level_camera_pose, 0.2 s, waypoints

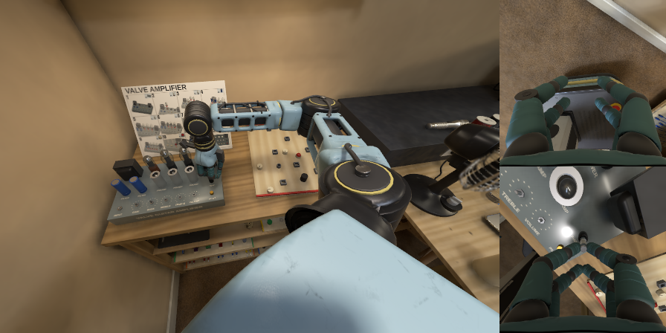R -127 462 357, 0 100 2, 32 -1 95, 5, tips 19 -9 131, 19 12 131, -19 6 130, -19 -6 130. L -214 981 -309, 7 99 -7, -60 10 79, 40, tips 19 28 131, 19 -28 131, -19 -28 131, -19 27 131. Base. Head -47 50. Camera 1398, 0 77 64, 100 0 0
R468615339500600502532499595005t500500500i500500500m500500500r500500500 L446745173507599493440510579040t500500500i500500500m500500500r500500500 B500500500 E500500

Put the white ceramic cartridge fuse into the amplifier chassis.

R468617339500600502532498595000t500506498i500490496m500494497r500506497 Lm500499500r500501500
